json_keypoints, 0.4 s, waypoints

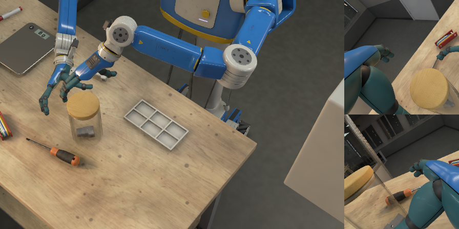R 602 -189 1007, 33 90 -29, 94 -35 0, 96, tips 15 -36 107, 21 130 107, 4 130 108. L 616 -93 1162, 2 -3 -100, -91 42 -3, 96, tips 16 37 107, 22 -130 107, 4 -130 108. Camera 1296 509 2305, -52 -25 -82, -51 86 6
{"right": {"points": [562.4, -297.0, 1042.0, 547.7, -169.3, 1006.7, 656.5, -209.5, 1006.6], "thumb": [15.3, -36.3, 106.5], "index": [21.2, 129.7, 106.8], "middle": [4.2, 130.2, 108.5]}, "left": {"points": [613.9, -89.5, 1282.3, 563.2, -68.2, 1160.9, 668.3, -117.0, 1163.9], "thumb": [15.6, 36.5, 106.6], "index": [21.7, -129.6, 106.9], "middle": [3.9, -130.2, 107.9]}}

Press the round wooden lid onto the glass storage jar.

{"right": {"points": [550.9, -328.6, 1067.6, 536.1, -201.0, 1032.3, 645.0, -241.1, 1032.2], "thumb": [15.0, -36.8, 105.9], "index": [21.2, 129.8, 106.3], "middle": [4.3, 130.3, 108.4]}, "left": {"points": [594.3, -26.3, 1303.1, 542.2, -3.5, 1182.5, 647.4, -52.4, 1183.6], "thumb": [15.5, 36.2, 107.0], "index": [21.6, -129.6, 106.8], "middle": [4.0, -130.3, 107.8]}}
